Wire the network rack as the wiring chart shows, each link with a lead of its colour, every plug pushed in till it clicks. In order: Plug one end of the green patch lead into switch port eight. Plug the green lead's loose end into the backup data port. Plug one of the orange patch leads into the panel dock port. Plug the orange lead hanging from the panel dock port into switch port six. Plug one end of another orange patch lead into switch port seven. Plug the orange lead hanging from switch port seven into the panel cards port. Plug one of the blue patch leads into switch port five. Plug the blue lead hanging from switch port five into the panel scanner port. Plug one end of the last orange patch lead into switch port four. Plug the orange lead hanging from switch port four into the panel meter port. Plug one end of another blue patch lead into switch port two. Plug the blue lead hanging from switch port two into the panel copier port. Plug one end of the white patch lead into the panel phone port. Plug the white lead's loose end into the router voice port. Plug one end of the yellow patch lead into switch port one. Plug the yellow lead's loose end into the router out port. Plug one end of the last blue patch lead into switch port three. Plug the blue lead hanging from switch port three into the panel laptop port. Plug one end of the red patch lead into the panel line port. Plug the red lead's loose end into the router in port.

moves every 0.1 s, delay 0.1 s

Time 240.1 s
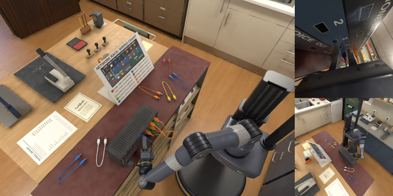C556 R499762365494500600500400500027e556701329

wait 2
R502500499
R502501497499501500500
R502500495
R502499494
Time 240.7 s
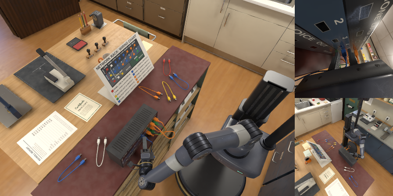C556 R499763364494500600500400500027e556701329

R503499491
R505499487
R508499484
R511499484501499499500
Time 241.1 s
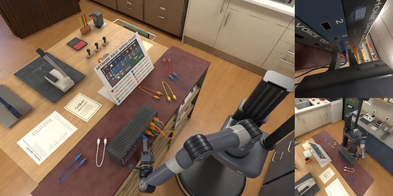C556 R500763360495501600500400501027e557701326

R513499485502497496500
R515499487502495494505
R515501491503493491500
R515502494504491489500
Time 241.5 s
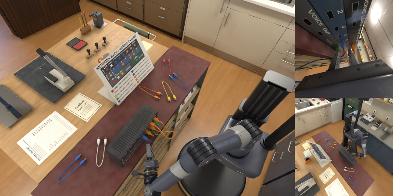C556 R505763353490499599495400498028e560699322

R514503495504490488500
R515503495504489487500
R514504495504489487500
R514504496504490487500
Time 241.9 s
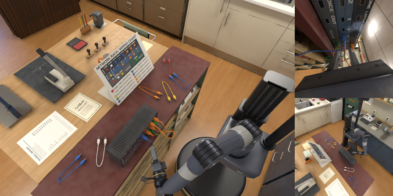C556 R512764351475496597478403490032e565695318

R515504495504490488500
R515503495504490488500
R515504495504490488500
R515506496504489487504
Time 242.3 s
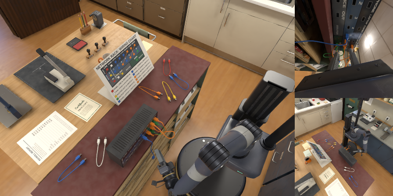C556 R518766348459496591462410479032e569691315

R513509496504490487500
R510511497504491488500
R508515497504491488500
R505519498504492488500
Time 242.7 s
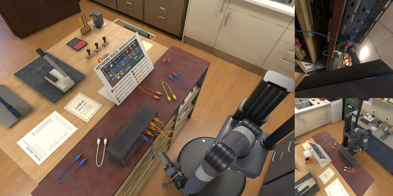C556 R523770346445499583450420467036e573689312

R502521499504492487500
R501522499503492487500
R502523499503492487500
R503524499503492487504
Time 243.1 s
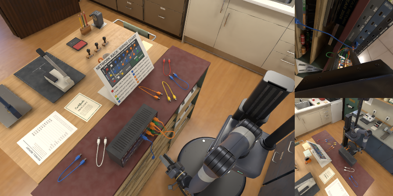C556 R524778345435506576441433455036e573692310

R503524498503492486500
R503526497503492486500
R504527498503492486500
R504527500503492486500
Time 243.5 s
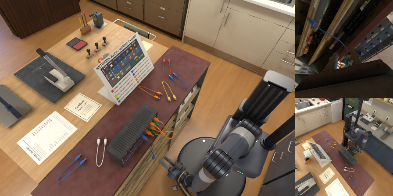C556 R526789344429516569435448445040e572696308

R504525500503493487500
R503522499502494489500
R502515499501495492500
R502510501501497495500
